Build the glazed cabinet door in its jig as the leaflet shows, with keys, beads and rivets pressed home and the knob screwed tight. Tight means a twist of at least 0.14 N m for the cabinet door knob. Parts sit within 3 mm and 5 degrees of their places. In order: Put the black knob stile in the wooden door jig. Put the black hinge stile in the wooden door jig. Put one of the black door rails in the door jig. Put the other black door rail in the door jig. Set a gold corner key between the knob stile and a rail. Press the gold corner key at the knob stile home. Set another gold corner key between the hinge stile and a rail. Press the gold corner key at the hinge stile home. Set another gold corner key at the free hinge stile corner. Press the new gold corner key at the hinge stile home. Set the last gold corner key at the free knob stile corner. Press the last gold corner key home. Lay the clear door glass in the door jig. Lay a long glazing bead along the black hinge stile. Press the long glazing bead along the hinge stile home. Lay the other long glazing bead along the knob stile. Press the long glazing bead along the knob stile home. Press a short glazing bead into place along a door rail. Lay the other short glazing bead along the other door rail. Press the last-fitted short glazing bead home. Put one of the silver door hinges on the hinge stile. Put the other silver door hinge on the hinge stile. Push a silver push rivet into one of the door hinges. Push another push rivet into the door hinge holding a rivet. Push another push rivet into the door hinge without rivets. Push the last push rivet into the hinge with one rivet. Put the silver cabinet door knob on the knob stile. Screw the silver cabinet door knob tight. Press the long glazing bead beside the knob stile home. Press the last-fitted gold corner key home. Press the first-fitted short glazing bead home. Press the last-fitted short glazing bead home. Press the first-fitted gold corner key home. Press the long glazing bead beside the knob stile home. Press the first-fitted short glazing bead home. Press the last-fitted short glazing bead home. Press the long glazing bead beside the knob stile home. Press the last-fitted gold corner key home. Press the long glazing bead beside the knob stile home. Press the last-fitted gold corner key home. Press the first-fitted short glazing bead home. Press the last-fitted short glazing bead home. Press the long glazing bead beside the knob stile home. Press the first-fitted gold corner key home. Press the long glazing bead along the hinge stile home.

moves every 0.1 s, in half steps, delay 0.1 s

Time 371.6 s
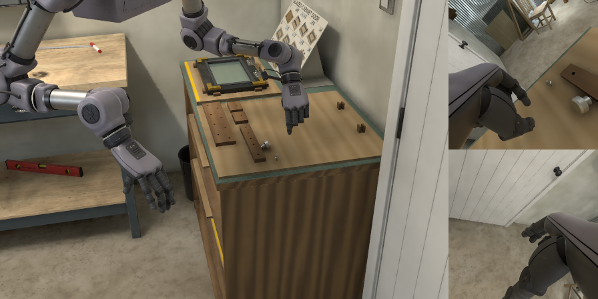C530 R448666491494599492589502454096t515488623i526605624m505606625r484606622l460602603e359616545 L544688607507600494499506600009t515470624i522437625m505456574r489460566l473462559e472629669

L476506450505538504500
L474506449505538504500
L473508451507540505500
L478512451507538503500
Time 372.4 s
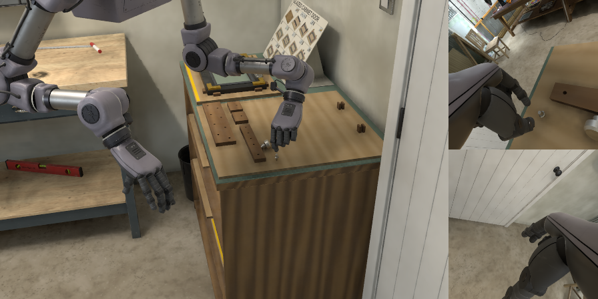C530 R448666491494599492589502454096t515488623i526605624m505606625r484606622l460602603e359616545 L534694588500600500549500587009t515470624i522437625m505456574r489460566l473462559e476635638

L500508500
hold
L500500500
L498502499i500501500
L493510501t500499500i500502500
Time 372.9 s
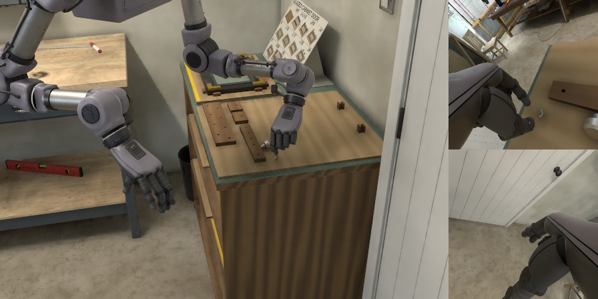C530 R448666491494600492589502455096t515488623i526605624m505606625r484606622l460602603e359616545 L534695588500600500550500587009t515470624i522437625m505456574r489460566l473462559e476635636

L489520506t501497500i500504499m500500499r500500499l500500499
L489524506t500500501i500501500m500500501r500501500l500500501
L494520504t500498500i500501500l500500501
L497510501t500497499i500503499m500500499r500500499l500500499
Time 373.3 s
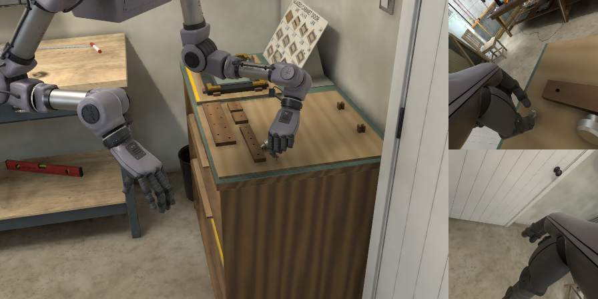C530 R448666491494600492589502455096t515488623i526605624m505606625r484606622l460602603e359616545 L532699589500600500550500587006t515469624i522439625m505456574r489460566l473462559e475635637

Lt500499500i500500501m500500499r500499500l500501500
Lt500498500i500501500l500501500
L500500500t500497499i500502499m500500498r500500499l500500499
Lt500499500i500503500m500500501r500500501l500499500
Lt500497501i500503501
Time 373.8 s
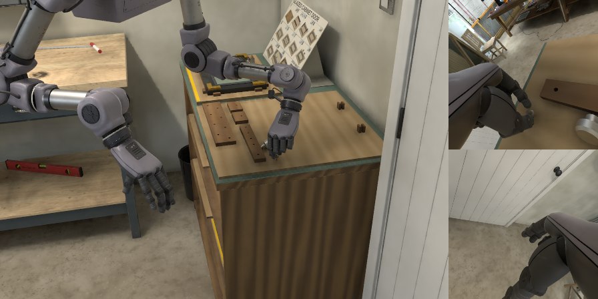C530 R448666491494600492589502455096t515488623i526605624m505606625r484606622l460602603e359616545 L532700589500600500549500587002t515466624i521442625m505456573r489460565l473463559e475635637

Lt500498501l500500501
Lt500496500i499505500
Lt500495500i499506500
Lt501498499i500503498
